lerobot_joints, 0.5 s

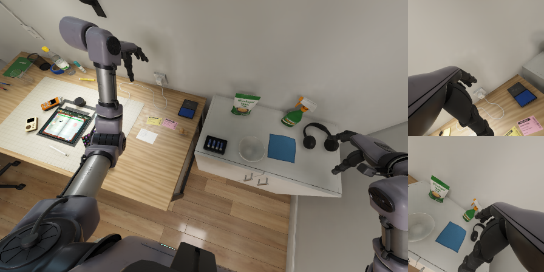R joints 15 54 139 50 -100 38, 444 -364 426, 0 0 -100, 100 0 0, 96, tips 15 -12 123, 26 105 124, 5 106 125, -16 106 122, -40 102 103. L joints 42 28 99 29 -103 4, 592 425 426, 0 0 -100, -100 0 0, 96, tips 15 12 123, 26 -105 124, 5 -106 125, -16 -106 122, -40 -102 103. Torso joints 523. Base. Camera 213 16 870, 35 11 -93, 29 -96 0
{"right_j1.pos": 15.5, "right_j2.pos": 53.8, "right_j3.pos": 138.6, "right_j4.pos": 49.7, "right_j5.pos": -99.8, "right_j6.pos": 37.9, "right_grip.pos": 100, "right_thumb_x.pos": 15.0, "right_thumb_y.pos": -12.0, "right_thumb_z.pos": 123.1, "right_index_x.pos": 25.9, "right_index_y.pos": 105.4, "right_index_z.pos": 124.4, "right_middle_x.pos": 5.0, "right_middle_y.pos": 106.3, "right_middle_z.pos": 125.3, "right_ring_x.pos": -16.1, "right_ring_y.pos": 106.2, "right_ring_z.pos": 121.7, "right_little_x.pos": -39.7, "right_little_y.pos": 102.0, "right_little_z.pos": 103.2, "left_j1.pos": 41.8, "left_j2.pos": 28.4, "left_j3.pos": 99.2, "left_j4.pos": 29.0, "left_j5.pos": -102.9, "left_j6.pos": 4.5, "left_grip.pos": 100, "left_thumb_x.pos": 15.0, "left_thumb_y.pos": 12.0, "left_thumb_z.pos": 123.1, "left_index_x.pos": 25.9, "left_index_y.pos": -105.4, "left_index_z.pos": 124.4, "left_middle_x.pos": 5.0, "left_middle_y.pos": -106.2, "left_middle_z.pos": 125.3, "left_ring_x.pos": -16.1, "left_ring_y.pos": -106.3, "left_ring_z.pos": 121.7, "left_little_x.pos": -39.7, "left_little_y.pos": -102.0, "left_little_z.pos": 103.2, "t1.pos": 522.6, "forward.pos": 0.0, "left.pos": 0.0, "turn_left.pos": 0.0}

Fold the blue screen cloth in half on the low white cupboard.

{"right_j1.pos": 15.5, "right_j2.pos": 53.9, "right_j3.pos": 138.6, "right_j4.pos": 49.7, "right_j5.pos": -99.8, "right_j6.pos": 37.9, "right_grip.pos": 74, "right_thumb_x.pos": 15.0, "right_thumb_y.pos": -12.0, "right_thumb_z.pos": 123.1, "right_index_x.pos": 25.9, "right_index_y.pos": 104.4, "right_index_z.pos": 124.4, "right_middle_x.pos": 5.0, "right_middle_y.pos": 43.4, "right_middle_z.pos": 76.2, "right_ring_x.pos": -11.3, "right_ring_y.pos": 39.7, "right_ring_z.pos": 72.2, "right_little_x.pos": -26.5, "right_little_y.pos": 37.0, "right_little_z.pos": 72.0, "left_j1.pos": 41.8, "left_j2.pos": 28.4, "left_j3.pos": 99.2, "left_j4.pos": 29.0, "left_j5.pos": -102.9, "left_j6.pos": 4.5, "left_grip.pos": 100, "left_thumb_x.pos": 15.0, "left_thumb_y.pos": 12.0, "left_thumb_z.pos": 123.1, "left_index_x.pos": 25.9, "left_index_y.pos": -105.4, "left_index_z.pos": 124.4, "left_middle_x.pos": 5.0, "left_middle_y.pos": -106.2, "left_middle_z.pos": 125.3, "left_ring_x.pos": -16.1, "left_ring_y.pos": -106.3, "left_ring_z.pos": 121.7, "left_little_x.pos": -39.7, "left_little_y.pos": -102.0, "left_little_z.pos": 103.2, "t1.pos": 522.5, "forward.pos": 0.0, "left.pos": 0.0, "turn_left.pos": 0.0}
